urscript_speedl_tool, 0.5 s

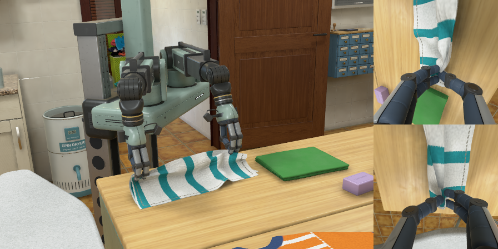R -164 481 1096, 0 100 0, 47 0 -88, 0, tips 0 7 141, 12 24 146, -12 24 146. L 130 482 1251, 15 93 -33, -43 36 83, 0, tips 0 13 144, 12 0 146, -12 0 145. Camera 1404, -1 30 95, 100 4 0

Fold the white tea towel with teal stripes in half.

speedl(in_tool([-0.003, -0.111, 0.055, 0.02, 0.02, 0.00]), a=5) # right
rq_move(255) # right
set_thumb([0.000, 0.000, 0.000]) # right
set_index([0.000, 0.000, 0.000]) # right
set_middle([0.000, 0.000, 0.000]) # right
speedl(in_tool([-0.001, 0.120, 0.014, -0.34, 0.00, -0.01]), a=5) # left
rq_move(255) # left
set_thumb([0.000, 0.000, 0.000]) # left
set_index([0.000, 0.000, 0.000]) # left
set_middle([0.000, 0.000, 0.000]) # left
